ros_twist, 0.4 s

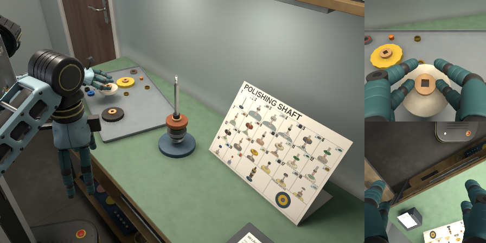R 338 -332 353, 0 0 -100, 0 100 0, 112, tips 19 -66 131, 19 66 131, -19 66 131, -19 -66 131. L 361 473 103, 83 20 -52, 23 -97 0, 22, tips 19 20 131, 19 -18 131, -19 -24 132, -19 24 132. Base. Camera 453 -816 812, 16 78 -60, 98 -20 0

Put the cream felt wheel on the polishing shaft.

right_twist: {linear: {x: -0.001, y: -0.001, z: 0.000}, angular: {x: 0.00, y: 0.00, z: 0.00}}
right_gripper: {position: 0.112}
right_thumb: {thumb_x: 0.000, thumb_y: 0.000, thumb_z: 0.000}
right_index: {index_x: 0.000, index_y: 0.000, index_z: 0.000}
right_middle: {middle_x: 0.000, middle_y: 0.000, middle_z: 0.000}
right_ring: {ring_x: 0.000, ring_y: 0.000, ring_z: 0.000}
left_twist: {linear: {x: 0.117, y: -0.153, z: 0.127}, angular: {x: -0.02, y: 0.03, z: -0.39}}
left_gripper: {position: 0.025}
left_thumb: {thumb_x: 0.000, thumb_y: 0.000, thumb_z: 0.000}
left_index: {index_x: 0.000, index_y: 0.000, index_z: 0.000}
left_middle: {middle_x: 0.000, middle_y: 0.011, middle_z: -0.002}
left_ring: {ring_x: 0.000, ring_y: -0.009, ring_z: -0.003}
cmd_vel: {linear: {x: 0.000, y: 0.000}, angular: {z: 0.000}}
